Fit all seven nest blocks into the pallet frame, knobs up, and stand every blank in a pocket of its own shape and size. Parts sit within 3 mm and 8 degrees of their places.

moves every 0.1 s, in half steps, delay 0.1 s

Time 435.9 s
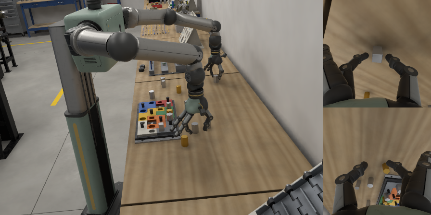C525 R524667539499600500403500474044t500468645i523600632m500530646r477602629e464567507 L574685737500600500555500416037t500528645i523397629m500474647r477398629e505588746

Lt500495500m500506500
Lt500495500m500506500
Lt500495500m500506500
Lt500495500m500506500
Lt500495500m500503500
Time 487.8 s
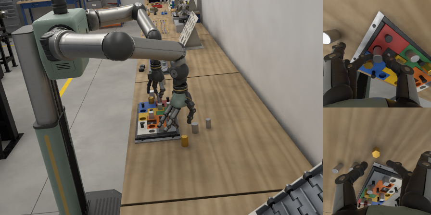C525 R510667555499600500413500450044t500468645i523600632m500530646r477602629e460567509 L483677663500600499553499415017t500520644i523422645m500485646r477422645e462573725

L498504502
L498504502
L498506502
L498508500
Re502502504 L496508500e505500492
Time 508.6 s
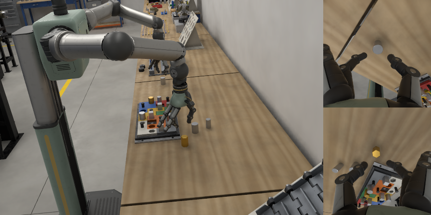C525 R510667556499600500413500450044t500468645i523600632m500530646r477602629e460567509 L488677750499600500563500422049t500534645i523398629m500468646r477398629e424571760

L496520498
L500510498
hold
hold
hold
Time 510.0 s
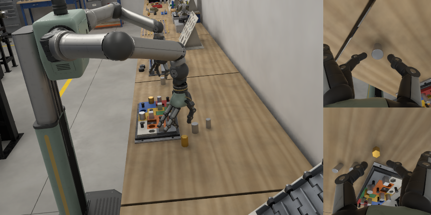C525 R510667556499600500413500450044t500468645i523600632m500530646r477602629e460567510 L488681750500600500563500422049t500534645i523398629m500468646r477398629e424573760

L500516498
L498514498
L498510498
hold
hold
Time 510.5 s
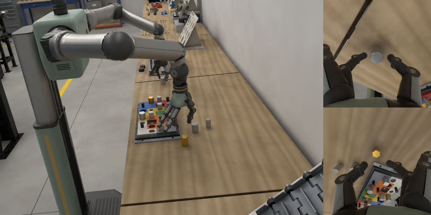C525 R510667556499600500413500450044t500468645i523600632m500530646r477602629e460567509 L489685750500600500563500422049t500534645i523398629m500468646r477398629e425575760

hold
L496500500
L494502503
L496500502
hold
hold
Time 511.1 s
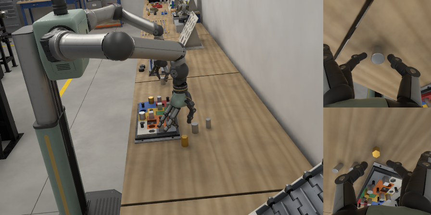C525 R510667556499600500413500450044t500468645i523600632m500530646r477602629e460567509 L488686750500600500563500422049t500534645i523398629m500468646r477398629e425575760

hold
Lt500497500m500503500
Lt500496500m500505500
Lt500496500
Lt500496500m500505500
Lt500496500m500505500
Lt500496500m500505500
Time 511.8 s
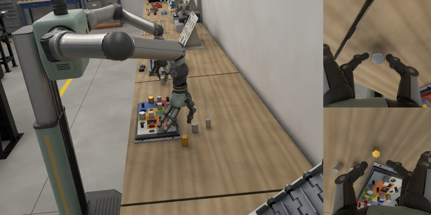C525 R510667556499600500413500450044t500468645i523600632m500530646r477602629e460567509 L488686750500600500563500422038t500529645i523398629m500474646r477398629e425575760

Lt500496500m500505500
Lt500496500m500505500
Lt500496500m500505500
Lt500499500m500500501
Lt500493498i500502502m500511496r500501501
Lt500486495i500505505m500523490r500504503
Lt500479492i500506505m500531484r500507506
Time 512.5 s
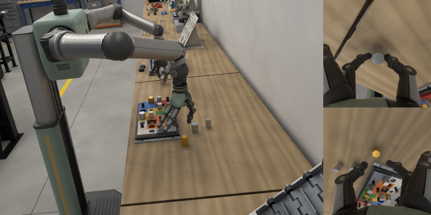C525 R510667556499600500413500450044t500468645i523600632m500530646r477602629e460567509 L488686750500600500563500422027t500525645i523398630m500480646r477398630e425575760

Li500506505m500530486r500506505
Li500506505m500530486r500506505
Li500506505r500506505
Li500506504r500506504
hold
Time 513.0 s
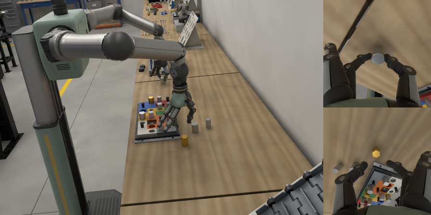C525 R510667556499600500413500450044t500468645i523600632m500530646r477602629e460567509 L488686750500600500563500422025t500524644i523408638m500481646r477408638e425575760

Li500503502r500504502
Li500505503r500505503
Lr500506503
L498496498
L498492498i500502501r500504502
L498488498i500502501r500504502
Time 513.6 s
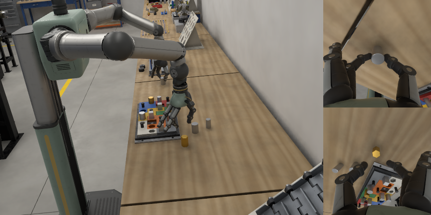C525 R510667556499600500413500450044t500468645i523600632m500530646r477602629e460567509 L488686750500600500563500422025t500524644i523415642m500481646r477417643e425575760

L500482498
L500476496i500502501r500503501
L499470494
L497464488
L492466477i500502501r500501500
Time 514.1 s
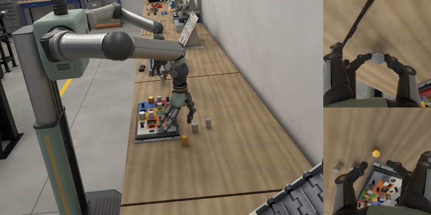C525 R510667556499600500413499450044t500468645i523600632m500530646r477602629e460567509 L489681749500600500563500422025t500524644i523417643m500481646r477422645e424573761

L487470463500498500500
L486476453
L485480445500498502500
L484484437500496502500
L482484435
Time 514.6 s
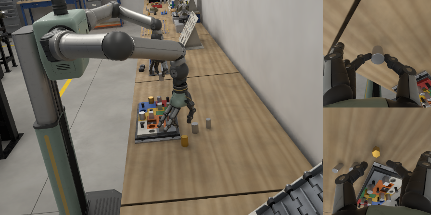C525 R510667556499600500413500450044t500468645i523600632m500530646r477602629e460567509 L486675738499600500564500423025t500524644i523419644m500481646r477423645e423572761

L482484435500498500500e515490493
L480484434498498500500e517490490
L480484432498496500500e521492488
L480484432500496500500
L480482432
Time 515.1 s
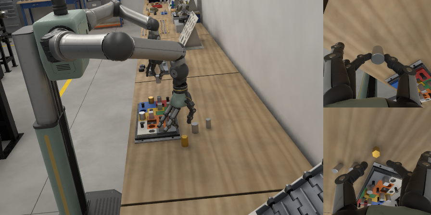C525 R510667556499600500413499450044t500468645i523600632m500530646r477602629e460567509 L481671720500600499567500425025t500524644i523419644m500481646r477423645e427569759

L478484432500498500500
L484482431500496500500
L484482435
L480484435498498500500
L480484435498496500500
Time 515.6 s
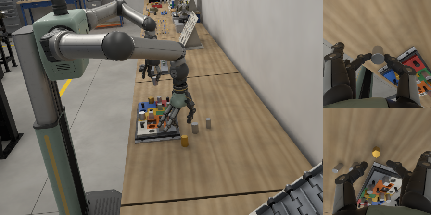C525 R510667556499600500413500450044t500468645i523600632m500530646r477602629e460567510 L477667702500600500568500427025t500524644i523419644m500481646r477423645e435568754

L480486435e541488466
L482486433500498500500
L482488431500498500500
L480492430500496500500e548488456
L480496434e548478450
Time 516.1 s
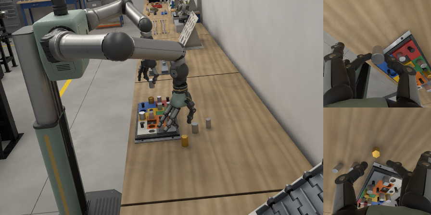C525 R510667556499600500413500450044t500468645i523600632m500530646r477602629e460567509 L472665684500600500570500429025t500524644i523419644m500481646r477423645e446565744

L480496437500498500500e546480448
L482494435498496500500e542490448
L482494433
L480496434500498502500
L480496432500496500500
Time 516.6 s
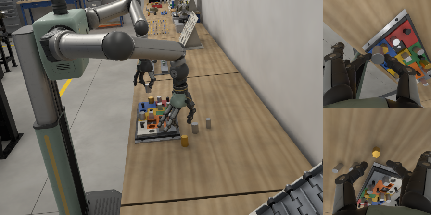C525 R510667555499600500413500450044t500468645i523600632m500530646r477602629e460567510 L468664666499600499572500431025t500524644i523419644m500481646r477423645e458563730

L480496432
L480496434498498500500
L482498437
L485502441500498500500
L485508445500496500500e523506440
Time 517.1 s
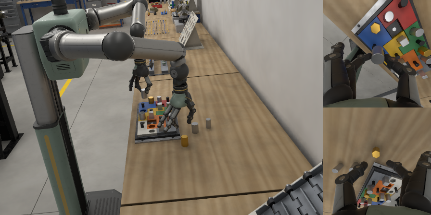C525 R510667555499600500413500450044t500468645i523600632m500530646r477602629e460567509 L463664647499600499574500433025t500524644i523419644m500481646r477423645e467564713

L486516459
L490524477
L495530490
L496532498
L498526500
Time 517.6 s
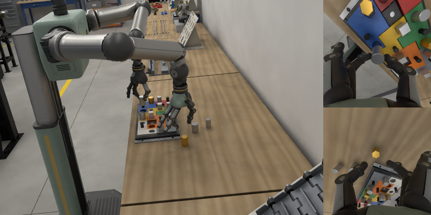C525 R510667555499600500413500450044t500468645i523600632m500530646r477602629e460567509 L461671639499600500575501434025t500524644i523419644m500481646r477423645e470570705

L498520500
L498514500
L498508502
L498504502500498500500
hold
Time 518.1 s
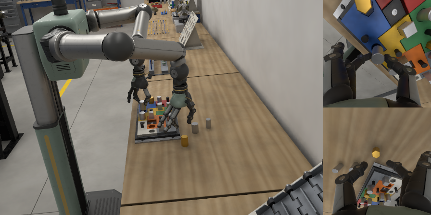C525 R510667555499600500413500450044t500468645i523600632m500530646r477602629e460567509 L461676639499600499575500434025t500524644i523419644m500481646r477423645e471573704

L496498502
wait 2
L498496502
hold
L498496504
L498498504
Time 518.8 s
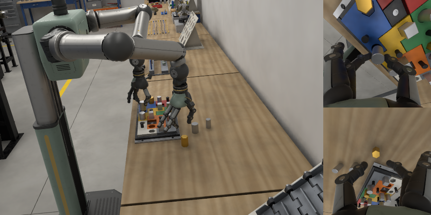C525 R510667555499600500413500450044t500468645i523600632m500530646r477602629e460567509 L461676639499600500576501435025t500524644i523419644m500481646r477423645e471573704

hold
hold
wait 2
L494498503
L494502503
L496504502
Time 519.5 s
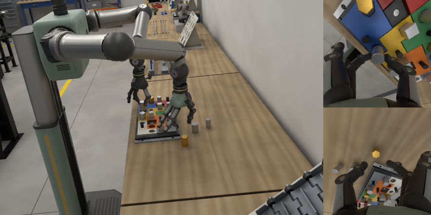C525 R510667555499600500413500450044t500468645i523600632m500530646r477602629e460567509 L461677639499600500576501435025t500524644i523419644m500481646r477423645e471573704

L496504502
L498504502
L498506502
L498508502
L496508500
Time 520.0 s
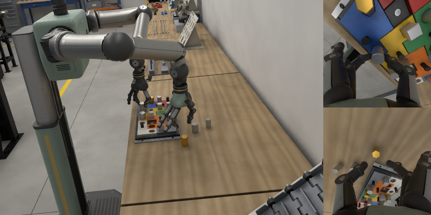C525 R510667555499600500413500450044t500468645i523600632m500530646r477602629e460567509 L461679639499600500576501435025t500524644i523419644m500481646r477423645e471575704

L496506500
L496506502
L498506502
L498506502
L498508500
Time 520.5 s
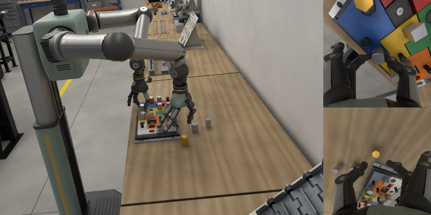C525 R510667555499600500413500450044t500468645i523600632m500530646r477602629e460567509 L461682639499600500576501435025t500524644i523419644m500481646r477423645e471577704

L498496502
hold
hold
hold
hold
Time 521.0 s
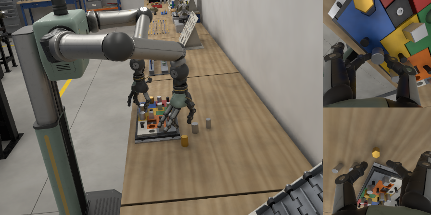C525 R510667555499600500413500450044t500468645i523600632m500530646r477602629e460567509 L461682640499600500576501435025t500524644i523419644m500481646r477423645e471577704

hold
Li500501500m500528487
L498500502t500491497m500514495
Lt500501500i500499500m500501500
Li500499500m500499500
hold
Lt500501500
Li500499499m500499500r500498499
Lt500505500i500496498m500494500r500495498
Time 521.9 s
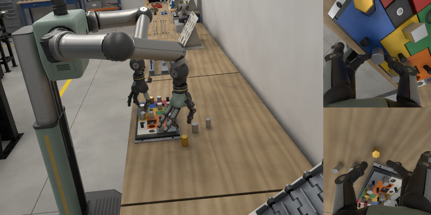C525 R510667555499600500413500450044t500468645i523600632m500530646r477602629e460567509 L461682640499600500576501435030t500526644i523419644m500479646r477422645e471577704

Lt500511500i500488493m500488500r500488494
Lt500509500i500485490m500490500r500486492
Lt500505501i500487491m500495500r500487492
L498498500t500500501i500490492r500489492
Lr500491493
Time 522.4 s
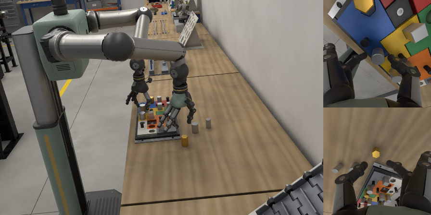C525 R510667555499600500413500450044t500468645i523600632m500530646r477602629e460567509 L461682640499600500576501435049t500535645i523401633m500468646r477405635e471577704

Li500496497r500493495
hold
L498494502i500499499r500498498
L496488502
L496474502i500498498
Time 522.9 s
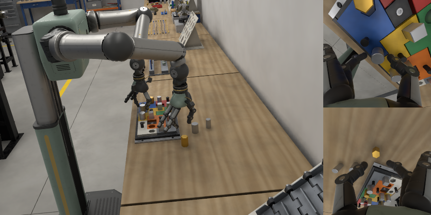C525 R510667555499600500413500450044t500468645i523600632m500530646r477602629e460567509 L461681640499600500576501435048t500534645i523399631m500468646r477398630e471576704

L498460502
L501448510
L502436522e488446527
L502442544e479430540
L504456568i500497497e469442563
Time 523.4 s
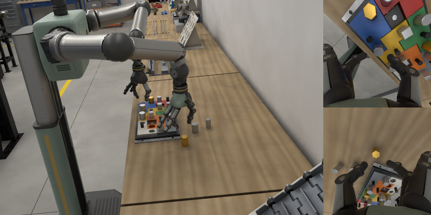C525 R510667555499600500413500450044t500468645i523600632m500530646r477602629e459568509 L462667644499600500576500435048t500534645i523399631m500468646r477398629e468564710

L507472584e461470582
L510482591500500500500e454486588
L512486591e449492585
L514484589e445492581
L512484585e442494575
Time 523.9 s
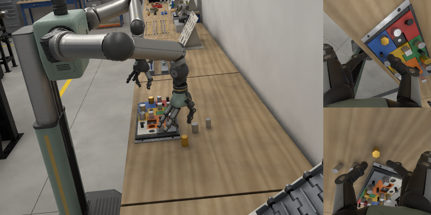C525 R510667556499600500413500450044t500468645i523600632m500530646r477602629e460567509 L465661668499600499576500435048t500534645i523399631m500468646r477398629e454558734

L511486583e440498568
L510488585e437500564
L510486589
L510486589
L510488585
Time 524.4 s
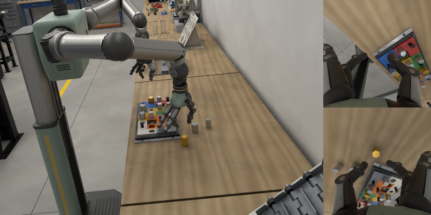C525 R510667556499600500413500450044t500468645i523600632m500530646r477602629e460567509 L468658691499600499576500435048t500534645i523399631m500468646r477398629e436559752

L508488572
L505490554
L503490536502502498500
L502492524
L501496512
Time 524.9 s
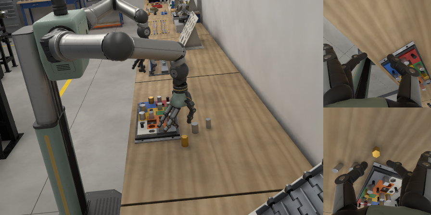C525 R510667556499600500413500450044t500468645i523600632m500530646r477602629e460567509 L470656705500600499575500434048t500534645i523399631m500468646r477398629e425561759

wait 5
L498498498
hold
hold
L498500498
R500506500
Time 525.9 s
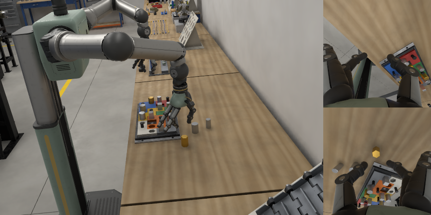C525 R510667556499600500413500450044t500468645i523600632m500530646r477602629e460567509 L470656706500600500575500434048t500534645i523399631m500468646r477398629e425561758

R502514500500498498500
R502528500
R500540498
R498548500
R496546500
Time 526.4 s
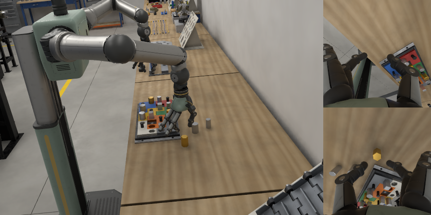C525 R511674556500600500414500449044t500468645i523600632m500530646r477602629e461572511 L470656706500600500575500434048t500534645i523399631m500468646r477398629e425561758

R496540502
R496534502
R496524500
R496516498
R498508498
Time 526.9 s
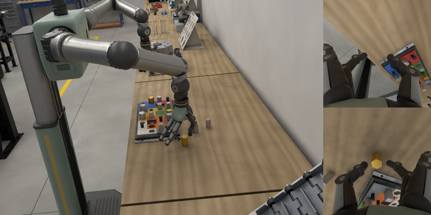C525 R511684556500600500414500449044t500468645i523600632m500530646r477602629e462576512 L470656706500600500575500434048t500534645i523399631m500468646r477398629e425561758

R500504500
R500502500
hold
hold
hold
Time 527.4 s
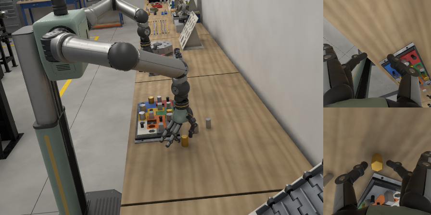C525 R511685556500600500414500449044t500468645i523600632m500530646r477602629e462577512 L470656706500600500575500434048t500534645i523399631m500468646r477398629e425561758

Rt500503500i500503498m500497500
Rt500504500m500496500
Rt500504500m500496500
Rt500504500m500496500
Rt500504500m500496500
Rt500504500m500496500
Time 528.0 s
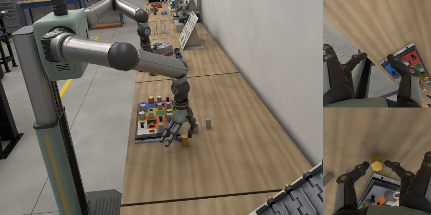C525 R511685556500600500414500449034t500473645i523602629m500524646r477602629e462577512 L470656706500600500575500434048t500534645i523399631m500468646r477398629e425561758

Rt500504500m500496500
Rt500504500m500496500
Rt500504500m500496500
Rt500504500m500496500
Rt500499500m500499500
Rt500507498i500498502m500488496r500498502
Rt500515494i500494505m500477490r500494505
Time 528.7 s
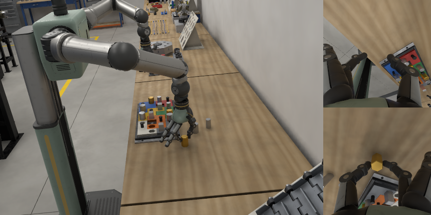C525 R511685556500600500414500449024t500478645i523602629m500519646r477602629e462577512 L470656706500600500575500434048t500534645i523399631m500468646r477398629e425561758

Rt500521491m500470485r500494505
Rt500520492i500494505r500494505
Rt500520492i500494505m500471486r500494505
Ri500493505r500493505
Ri500493505r500493505
